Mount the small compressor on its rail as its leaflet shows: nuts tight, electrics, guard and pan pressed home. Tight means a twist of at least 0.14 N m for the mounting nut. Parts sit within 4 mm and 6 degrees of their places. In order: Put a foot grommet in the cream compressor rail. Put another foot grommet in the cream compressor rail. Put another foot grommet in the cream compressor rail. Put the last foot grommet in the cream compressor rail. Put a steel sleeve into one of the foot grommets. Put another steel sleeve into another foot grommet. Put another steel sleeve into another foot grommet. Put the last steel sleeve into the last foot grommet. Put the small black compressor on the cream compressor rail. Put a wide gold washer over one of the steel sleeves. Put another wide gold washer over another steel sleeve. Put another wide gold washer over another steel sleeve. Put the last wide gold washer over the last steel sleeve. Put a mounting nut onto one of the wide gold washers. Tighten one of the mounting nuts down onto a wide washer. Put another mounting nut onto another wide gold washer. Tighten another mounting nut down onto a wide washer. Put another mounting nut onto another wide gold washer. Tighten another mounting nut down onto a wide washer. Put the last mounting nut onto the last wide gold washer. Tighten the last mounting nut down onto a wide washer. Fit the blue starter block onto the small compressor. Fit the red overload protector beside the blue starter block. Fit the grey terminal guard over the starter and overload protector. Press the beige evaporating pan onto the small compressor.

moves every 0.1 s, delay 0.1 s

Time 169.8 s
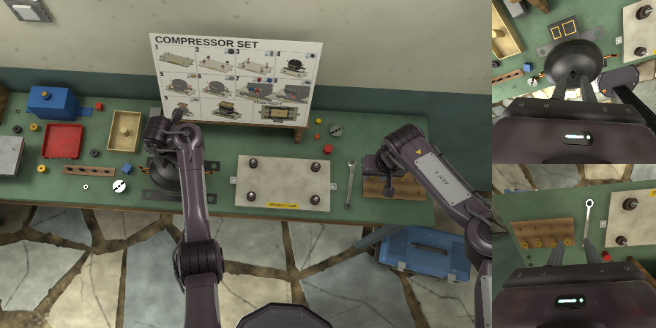C571 R592798343500600500400500505038e614695279 L447785349500600500587500451027e475726272

L500497497500514500500
L501497497500515500500
L501497497500515500500
L500497498500513500500
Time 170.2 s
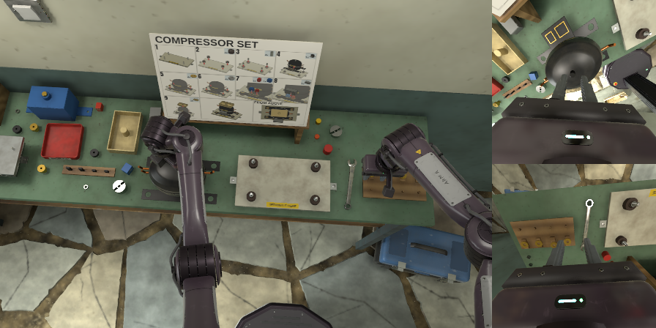C571 R592798343500600500400500505038e614695279 L447785349500600500574500432027e474728270

L500497498500510500500
L501498498501505500500
hold
L501499497500500500500
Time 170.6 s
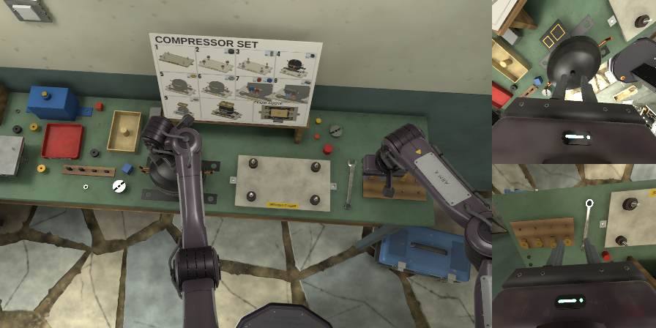C571 R592798343500600500400500505038e614695279 L447785349500600500567500426027e474729269

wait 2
R501499497 L501498498
R502499497 B500501500
R503499497 L502498497 B500502500
R503499497 L503498497 B501503500
R504498496 L504499497 B501504500
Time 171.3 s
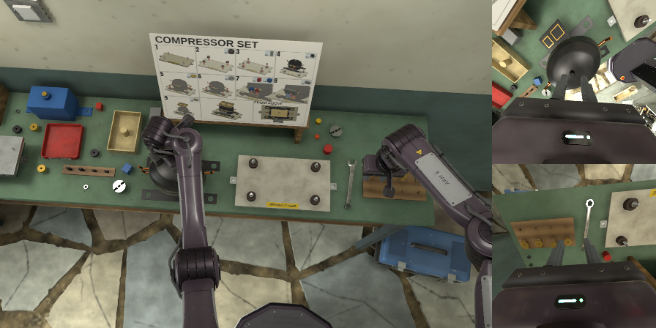C571 R593798343500600500400500505038e614695279 L448785349500600500567500426027e473729269

R505499496 L505499497 B501505500
R506499496 L506499496 B501505500
R506499495 L506498496 B502506500
R507499495 L507498496 B502507500
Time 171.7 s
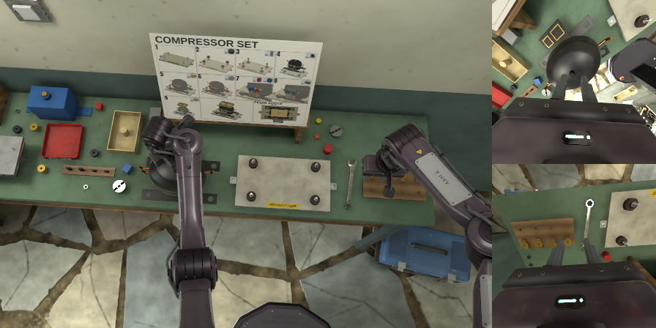C571 R593798343500600500400500505038e614695279 L448785349500600500567500426027e471730269

R507499496 L508498496 B502507500
R508499496 L508499495 B502508500
R509499495 L508499495 B502509500
R510499494 L509499495 B502510500
